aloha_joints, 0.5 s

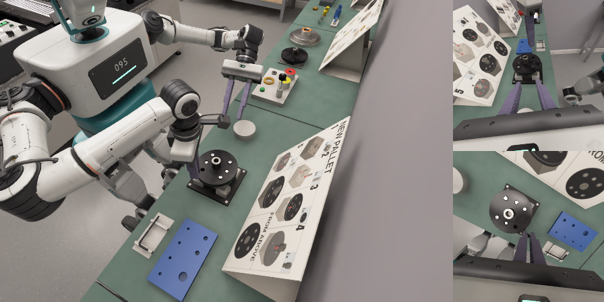R joints 99 32 -84 97 -81 100 45, 456 -128 130, 0 -1 -100, 35 -94 1, 8. L joints 48 52 -32 111 -77 76 -34, 452 110 147, 12 -78 -62, -99 -15 0, 40. Torso joints 315. Base. Camera 710 -409 695, -29 54 -79, 89 46 -1
[0.846, 0.899, -0.567, 1.943, -1.338, 1.320, -0.598, 0.31, 1.735, 0.557, -1.472, 1.693, -1.410, 1.744, 0.793, 0.06, 0.315, 0.000, 0.000, 0.000]

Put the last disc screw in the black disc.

[0.844, 0.900, -0.566, 1.943, -1.337, 1.319, -0.599, 0.31, 1.706, 0.450, -1.491, 1.678, -1.437, 1.699, 0.827, 0.00, 0.315, 0.000, 0.000, 0.000]
